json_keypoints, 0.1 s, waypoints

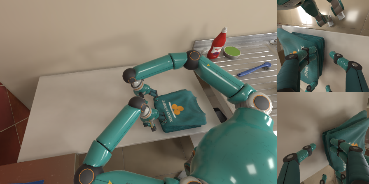R 496 -43 85, -32 -32 -89, -62 -64 46, 38, tips 0 -27 145, 12 28 147, -12 27 146. L 375 36 88, -25 -38 -89, 48 75 -46, 35, tips 0 26 146, 12 -25 147, -12 -25 147. Base. Camera 191 372 842, 42 -43 -80, -72 -70 0
{"right": {"points": [534.8, -4.3, 191.3, 514.1, -24.7, 71.3, 478.3, -61.7, 97.7], "thumb": [0.0, -27.2, 145.4], "index": [11.5, 28.0, 146.6], "middle": [-11.5, 27.4, 146.4]}, "left": {"points": [405.9, 82.5, 194.3, 388.5, 56.9, 75.2, 362.4, 16.0, 100.3], "thumb": [0.0, 26.5, 145.6], "index": [11.5, -25.2, 146.9], "middle": [-11.5, -25.4, 146.8]}, "base": [0.0, 0.0, 0.000]}

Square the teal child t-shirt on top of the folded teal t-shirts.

{"right": {"points": [534.8, 1.8, 209.4, 523.5, -9.8, 87.0, 485.8, -48.5, 107.9], "thumb": [0.0, -27.2, 145.2], "index": [11.5, 27.8, 146.6], "middle": [-11.5, 27.1, 146.4]}, "left": {"points": [408.5, 84.7, 214.1, 399.2, 71.8, 91.6, 370.0, 26.1, 112.4], "thumb": [0.0, 28.6, 145.7], "index": [11.5, -27.1, 146.9], "middle": [-11.5, -27.3, 146.8]}, "base": [-0.1, -0.1, 0.000]}
